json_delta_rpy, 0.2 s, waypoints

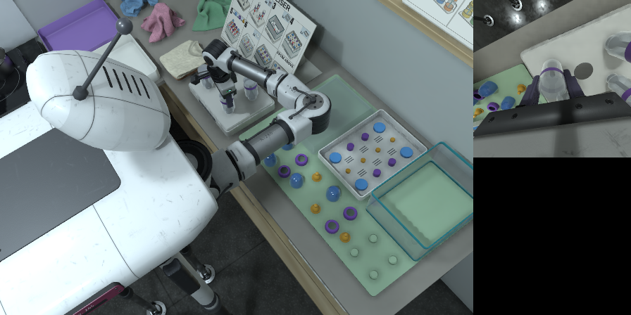R 523 353 119, 0 1 -100, 15 99 1, 45. Base. Camera 175 -487 1261, 19 47 -86, 83 -55 -12

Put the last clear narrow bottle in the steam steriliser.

{"arm": {"position": {"x": 0.3, "y": -0.4, "z": -3.5}, "rotation": {"roll": -0.8, "pitch": 0.1, "yaw": 0.0}, "grip": 0.53}}
